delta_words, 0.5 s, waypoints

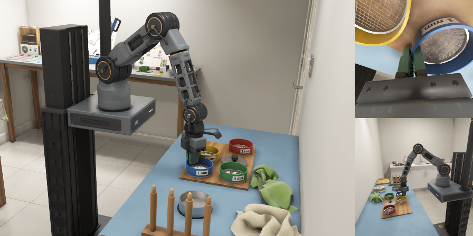R 82 616 1275, 0 100 0, 51 0 -86, 6. Base. Camera 656, 1 33 94, 100 -4 0

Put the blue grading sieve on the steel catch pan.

R left 3 up 31 near 25 tipaway 0 close 6 B500500500
